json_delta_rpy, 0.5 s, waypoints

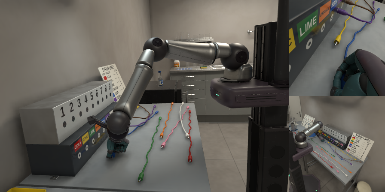R 612 170 -4, 36 -4 -93, -12 -99 0, 0, tips 18 40 106, 19 50 107, 7 43 69, -10 40 63, -21 39 56. Base. Camera 397 965 416, 7 -97 -21, -100 -5 -7

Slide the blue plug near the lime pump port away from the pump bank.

{"arm": {"position": {"x": -71.7, "y": 4.4, "z": 12.2}, "rotation": {"roll": 0.3, "pitch": 4.4, "yaw": 0.1}, "thumb": {"thumb_x": 2.5, "thumb_y": 17.9, "thumb_z": -12.1}, "index": {"index_x": 4.0, "index_y": -17.0, "index_z": -13.0}, "middle": {"middle_x": 0.1, "middle_y": 0.1, "middle_z": -6.0}, "ring": {"ring_x": 0.2, "ring_y": 0.8, "ring_z": -5.7}, "little": {"little_x": 0.1, "little_y": 1.1, "little_z": -4.1}}, "base": {"forward": 0.2, "left": 0.0, "turn_left": 0.0}}
